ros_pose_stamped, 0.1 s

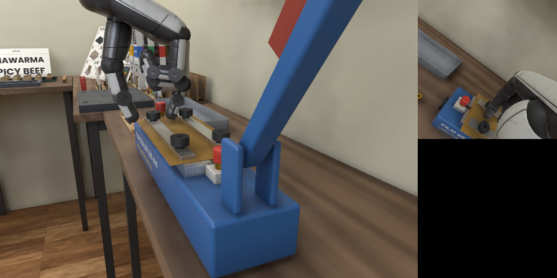R 516 -25 98, 0 0 -100, 100 -2 0, 23, tips 21 35 177, 22 98 179, 9 62 105, -14 57 94, -30 55 84. Base. Camera 411 -507 205, 37 88 -31, 92 -39 0
pose: {position: {x: 0.5159, y: -0.0249, z: 0.0983}, orientation: {x: -0.713, y: -0.701, z: -0.001, w: 0.001}}
gripper: {position: 0.0230}
thumb: {thumb_x: 0.0211, thumb_y: 0.0354, thumb_z: 0.1766}
index: {index_x: 0.0216, index_y: 0.0977, index_z: 0.1786}
middle: {middle_x: 0.0092, middle_y: 0.0618, middle_z: 0.1052}
ring: {ring_x: -0.0140, ring_y: 0.0569, ring_z: 0.0938}
little: {little_x: -0.0298, little_y: 0.0553, little_z: 0.0845}
base: {forward: 0.0000, left: 0.0000, turn_left: 0.000}

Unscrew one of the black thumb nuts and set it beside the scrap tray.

pose: {position: {x: 0.5162, y: -0.0249, z: 0.0979}, orientation: {x: -0.713, y: -0.701, z: 0.000, w: 0.001}}
gripper: {position: 0.0237}
thumb: {thumb_x: 0.0213, thumb_y: 0.0360, thumb_z: 0.1767}
index: {index_x: 0.0214, index_y: 0.0985, index_z: 0.1788}
middle: {middle_x: 0.0090, middle_y: 0.0613, middle_z: 0.1050}
ring: {ring_x: -0.0141, ring_y: 0.0569, ring_z: 0.0940}
little: {little_x: -0.0294, little_y: 0.0554, little_z: 0.0845}
base: {forward: 0.0001, left: 0.0001, turn_left: 0.000}
